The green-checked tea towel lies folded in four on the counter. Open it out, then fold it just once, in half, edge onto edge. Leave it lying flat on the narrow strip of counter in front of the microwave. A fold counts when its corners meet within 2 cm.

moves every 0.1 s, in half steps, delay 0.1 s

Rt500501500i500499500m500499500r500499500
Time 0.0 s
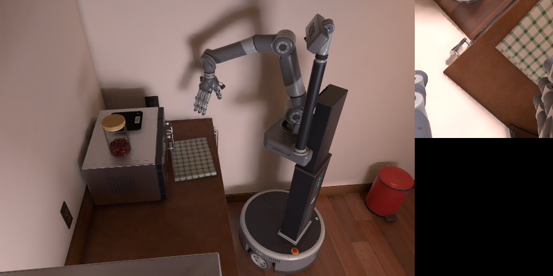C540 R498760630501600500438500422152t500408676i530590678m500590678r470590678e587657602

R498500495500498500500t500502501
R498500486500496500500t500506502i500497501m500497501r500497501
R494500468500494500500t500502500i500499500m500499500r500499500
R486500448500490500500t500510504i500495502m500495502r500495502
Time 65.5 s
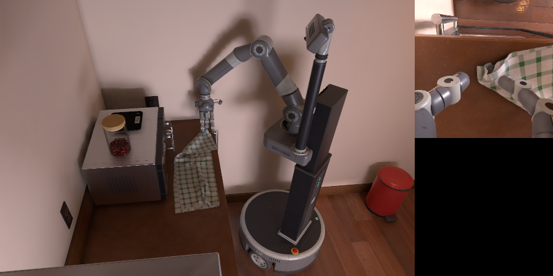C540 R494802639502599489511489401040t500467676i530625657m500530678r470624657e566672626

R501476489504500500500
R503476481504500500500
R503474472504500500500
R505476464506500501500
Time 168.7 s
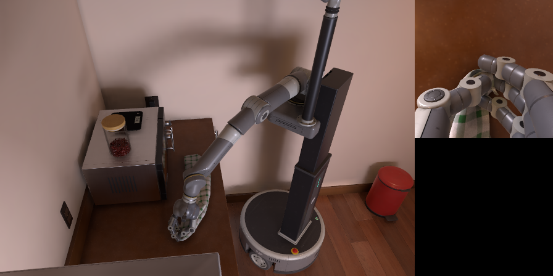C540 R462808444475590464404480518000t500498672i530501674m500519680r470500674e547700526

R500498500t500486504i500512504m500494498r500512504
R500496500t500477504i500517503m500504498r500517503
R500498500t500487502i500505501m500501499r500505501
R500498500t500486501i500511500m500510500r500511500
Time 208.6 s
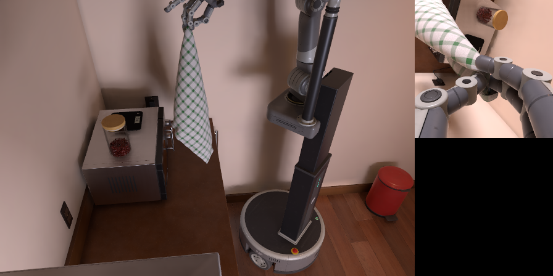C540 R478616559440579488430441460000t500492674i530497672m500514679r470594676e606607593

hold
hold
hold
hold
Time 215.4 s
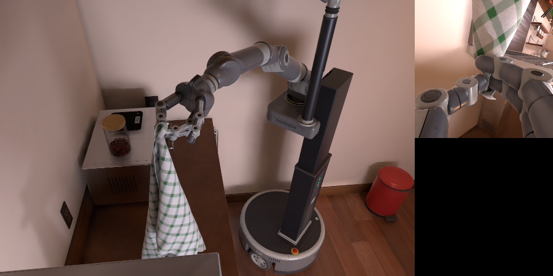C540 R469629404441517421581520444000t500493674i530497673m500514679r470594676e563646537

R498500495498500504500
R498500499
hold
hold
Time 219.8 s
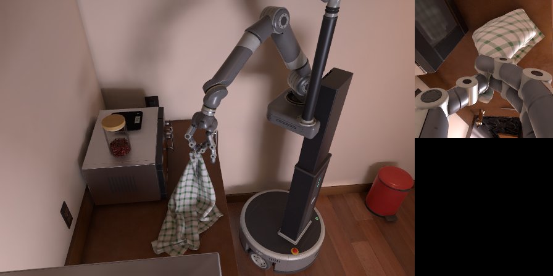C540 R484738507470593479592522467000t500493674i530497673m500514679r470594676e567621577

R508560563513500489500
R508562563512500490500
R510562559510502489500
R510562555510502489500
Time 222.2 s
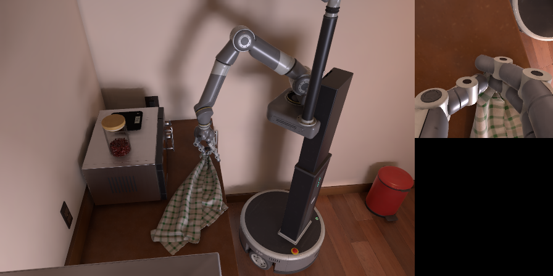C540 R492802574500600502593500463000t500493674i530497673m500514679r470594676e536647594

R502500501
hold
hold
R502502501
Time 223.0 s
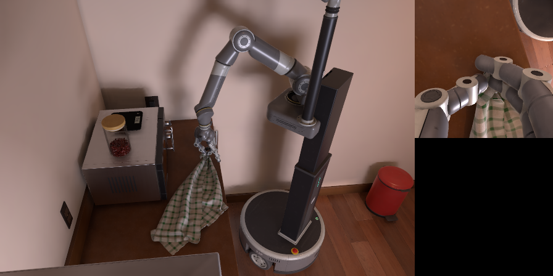C540 R493804575500600501593500463000t500493674i530497673m500514679r470594676e535648594

R507522508
R506520510
R505518512
R506514510
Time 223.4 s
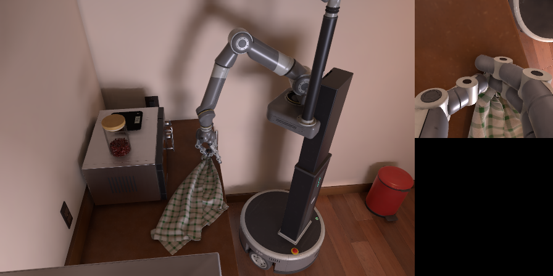C540 R494809577500600501593501463000t500493674i530497673m500514679r470594676e534651595

R503510506
R503506504
R501502503
hold
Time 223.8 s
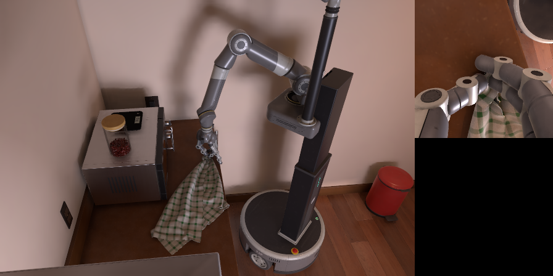C540 R495811578500600501593501463000t500493674i530497673m500514679r470594676e533652595

hold
R500500500
Rt500513494i500501500m500482493r500502499
R501500503t500504497i500507502m500489495r500513493
R502498505t500493501i500516505m500499498r500524485
Rt500483502i500524505m500508499r500522486
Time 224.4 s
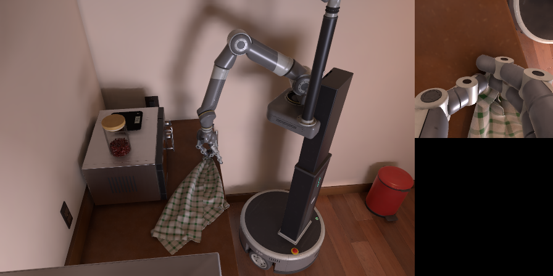C540 R495811579500600501593501463000t500493674i530499673m500515679r470597675e533652595

R500498504t500487502i500514503m500503499r500516489
R500498504t500482501i500515501m500512500r500509493
R500498504t500493501i500505501m500504500r500507495
R500498504t500488500i500512500m500512500
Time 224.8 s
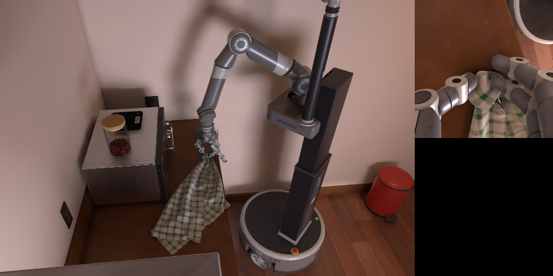C540 R495811580500600501593501463022t500476676i530521678m500521678r470621660e533652596

R498498504t500488500i500513500m500513500
R499498502i500512500
hold
hold
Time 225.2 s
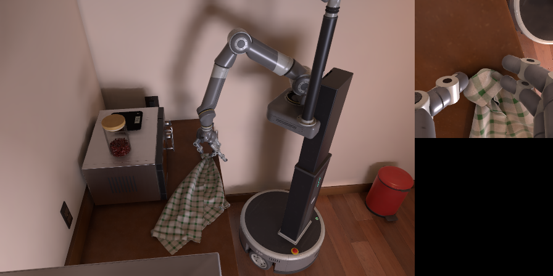C540 R495810580500600501593501463046t500465676i530534678m500534678r470625657e533652597

hold
R500494500501500498500
R501484498
R500474496
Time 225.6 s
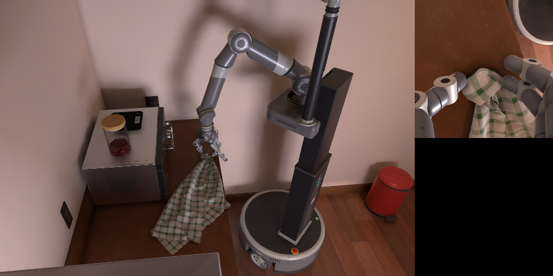C540 R495809580500600501593500463049t500463676i530535678m500536678r470625657e533651597

R501468494500502500500
R500460491
R501458489500504500500e522472496
R500458491
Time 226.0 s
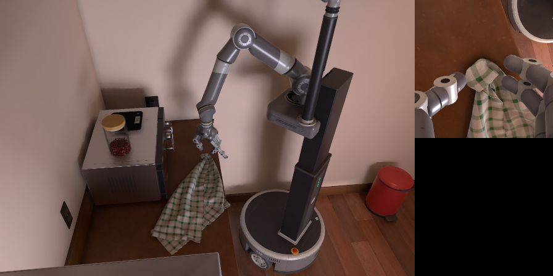C540 R495802578500600501592501462050t500463676i530535678m500536678r470625657e537646597

R500458491501502498500t500496500i500504500m500504500
R500458487499504497500
R500456478t500496500i500504500
R502454465500502500500t500494500i500506500m500505500
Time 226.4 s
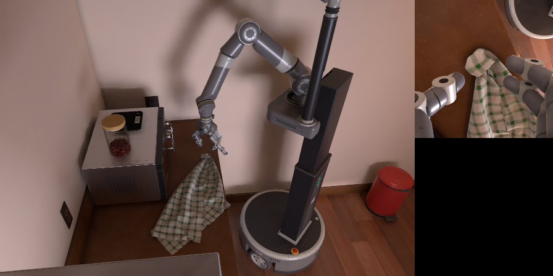C540 R495792576501600501591500459055t500460676i530538678m500539678r470625657e542640596

R504452453500504500500i500504500e526472471
R506452445t500492500i500507500m500507500
R503452441500504500500t500496500i500503500m500504500
R504450437t500491500i500508500m500508500
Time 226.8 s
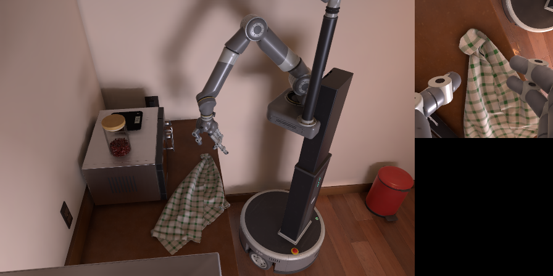C540 R496782565500600501590500457067t500454676i530544678m500544678r470625657e548634592

R505448429500504500500t500496500i500504500m500504500
R506448422501504498500t500491500i500509500m500509500
R504448419501504498500t500496500i500503500m500503500
R506448420500504500500t500490500i500509500m500509500
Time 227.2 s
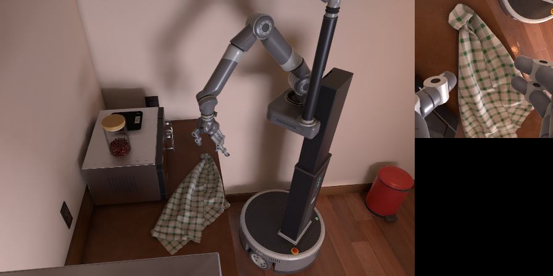C540 R497771551500600501589500455078t500449676i530549678m500550678r470625657e553630585

R507448420500504500500t500496500i500503500m500503500
R506454418500504500500t500490500i500510500m500510500
R504464419500504500500t500497500i500504500m500503500
R505472421498504499500t500490500i500510500m500510500
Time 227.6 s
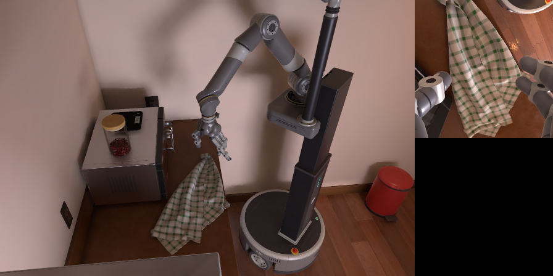C540 R498760533500600501588500452092t500441676i530556678m500557678r470625657e557628578

R508480428498504499500t500497500i500503500m500503500
R508486432500504500500t500489500i500510500m500510500
R506490436500504500500
R503494438500504500500
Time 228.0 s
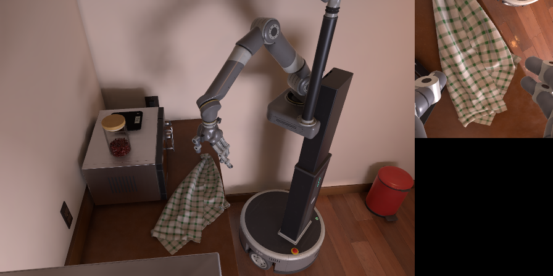C540 R499755516501600501586500449106t500434676i530564678m500564678r470625657e557630571

R499498441499504502500e499516463
R494498438496506503500
R490500432496506503500
R487500430496506503500
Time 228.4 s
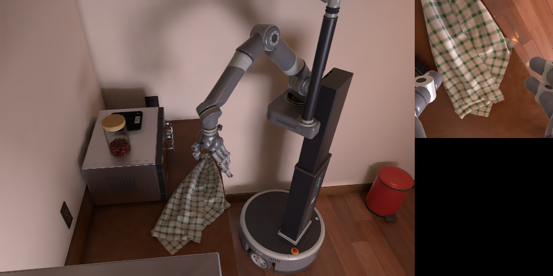C540 R499754500500600500583500445119t500428676i530570678m500570678r470625657e556634563

R486502432495506504500
R485498434494504503500
R485496438494504503500
R485498443494506503500
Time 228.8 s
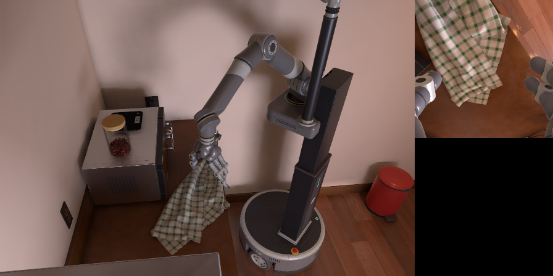C540 R495754485498600497581500442119t500427676i530570678m500570678r470625657e553640555

R486502445495506504500
R488502453495504504500
R488500462495502504500
R490500475496502503500
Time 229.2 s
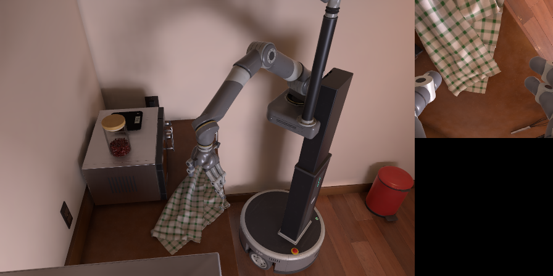C540 R492755473496600495579500438119t500427676i530570678m500570678r470625657e552647549

R494500486496502503500
R497500494
hold
hold
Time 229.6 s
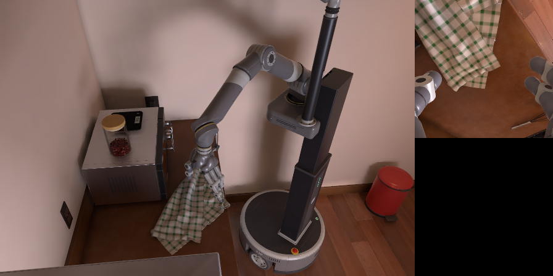C540 R491755470494600493578500438119t500427676i530570678m500570678r470625657e551649547

hold
Rt500501500i500499500m500499500
R502500501500502500500t500503500i500498500m500498500
R500500500500506500500t500506500i500497500m500497500r500498501
R500500500500508500500t500503500r500499500
R499500497500510500500t500503500i500497500m500497500r500499501
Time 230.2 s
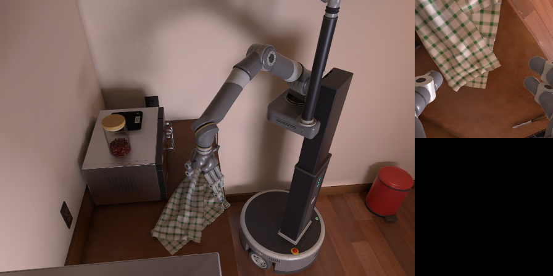C540 R491755470494600493577500436115t500430676i530569678m500568678r470624657e552649547

R499500497500512500500t500508501i500493501m500493501r500496504
R500500496498514499500t500499500i500499500m500499500r500501499
R498500495498516499500t500505500i500495500m500495500r500497502
R498500495498520499500t500499499i500499499m500499499r500503497
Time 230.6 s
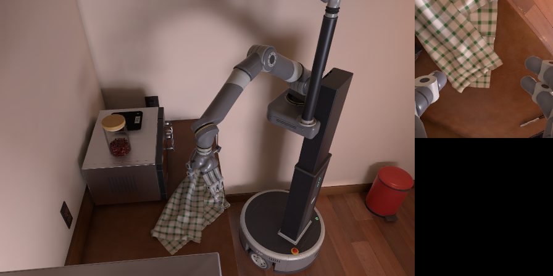C540 R490755469494600493571500429105t500435677i530564679m500564679r470622660e552649546

R499500493499522497500t500502500i500497500m500497500r500501499
R499500493499522497500t500509500i500492500m500492500r500496503
R497500492498524499500t500501500i500499500m500499500r500502499
R497502492496526498500t500505500i500495500m500495500r500499501
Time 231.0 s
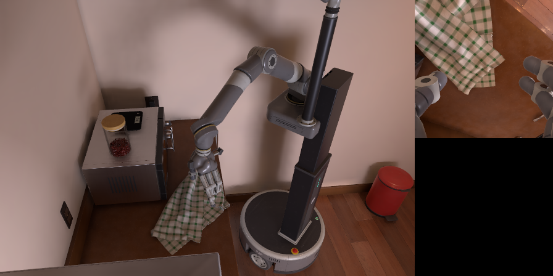C540 R490755467494600493558498419101t500436676i530561678m500560678r470622659e552650544

R498502490496526498500t500499500i500501500m500501500r500504497
R498502490498528499500t500501500i500497500m500497500r500500499
R499500488498530499500t500507500i500493500m500493500r500499500
R501500489496532498500t500502500i500498500m500498500r500502498
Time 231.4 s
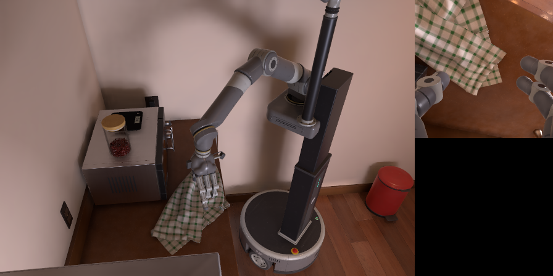C540 R489755465494600493540496408096t500439676i530558678m500558678r470622659e553652542

R498500490496532498500t500508500i500494500m500494500r500497503
R497500489497532496500t500500499i500502500m500502500r500503498
R497502487497534496500t500501500i500501500m500501500
R497502487496534498500i500501500e509508482
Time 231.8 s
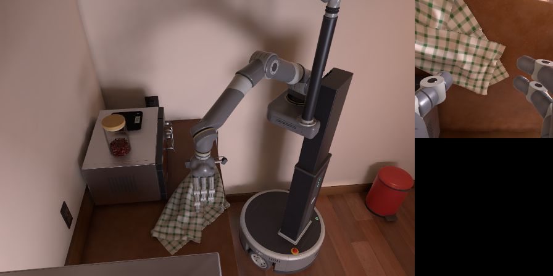C540 R488755462494600492516493401085t500444676i530553678m500553678r470622659e554654539

R498502490496534498500m500499500
R499502488496534498500t500505500i500496500m500496500r500499501
R497504487496536498500t500503500i500497500m500497500r500500499
R498504486497536496500t500504500i500497500m500497500r500499500
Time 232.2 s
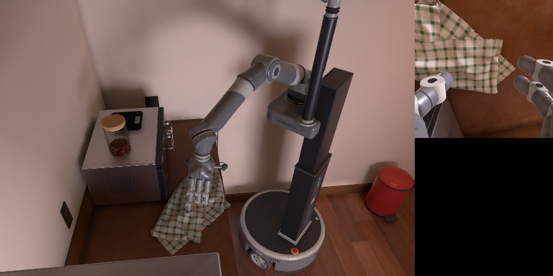C540 R487756459494599491489491401086t500444676i530554678m500553678r470625657e555656536

R498504486497536496500t500510499i500492499m500492499r500496503
R497502487496536498500t500502500i500498500m500498500r500503497
R497500487496536498500t500509499i500493499m500493499r500502498
R499502488495536497500t500499500i500501500m500501500r500507493
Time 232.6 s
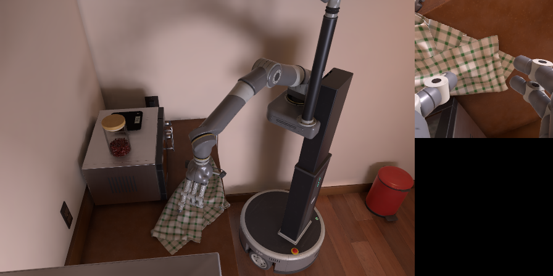C540 R486757456493599491461489409073t500451676i530547678m500547678r470617663e556659533

R498502490495536497500t500501500i500499500m500499500
R497500489496536498500t500498500r500505496
R497500489497536496500t500501500r500506494
R497502487497534496500t500504500i500497500m500497500r500505496
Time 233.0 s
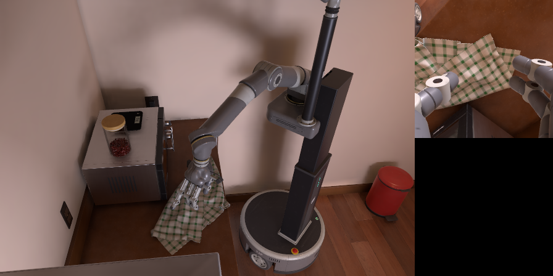C540 R485757453493599490436488424071t500452676i530547678m500546678r470619662e557661530

R497504487496534498500t500502500r500504496
R497502487496532498500t500506500i500495500m500496500r500503497
R497502487496532498500t500502500i500497500r500504496
R497502489496532498500t500506500i500496500m500496500r500503497
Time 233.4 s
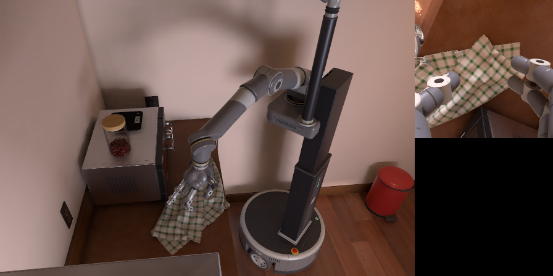C540 R484758450493599490418488443066t500454676i530544678m500544678r470621661e557665528

R498502490496530498500t500501500i500498500m500498500r500505496
R498502490496528498500t500505500i500496500m500496500r500504497
R498502490497526496500t500501500i500498500m500498500r500505496
R498500490497526496500t500505500i500496500m500496500r500502498
